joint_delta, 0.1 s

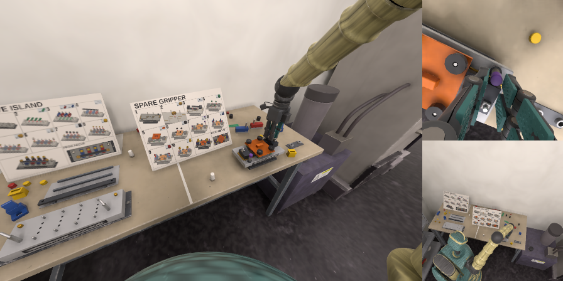R joints 154 8 -1 109 -10 -45 149, 693 -285 95, 0 0 -100, 56 -83 0, 21. Torso joints 501. Base. Camera 136 1 501, 78 1 -63, 1 -100 0

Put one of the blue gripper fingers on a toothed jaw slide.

R511498499494504484497500 B500500500
